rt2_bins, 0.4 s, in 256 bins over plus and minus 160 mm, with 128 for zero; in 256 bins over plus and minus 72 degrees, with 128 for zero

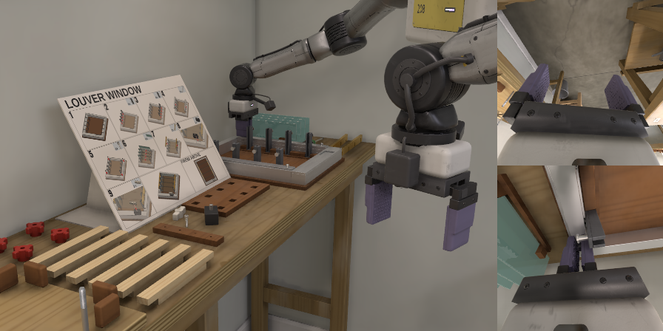R 367 -699 60, 0 0 -100, 56 83 0, 8. L 267 403 198, 0 0 -100, -58 82 0, 94. Base. Camera 527 1003 453, -10 -95 -28, -99 10 0

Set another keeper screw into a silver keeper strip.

0 128 128 128 128 128 128 214 128 128 128 128 128 128 0 128 128 128
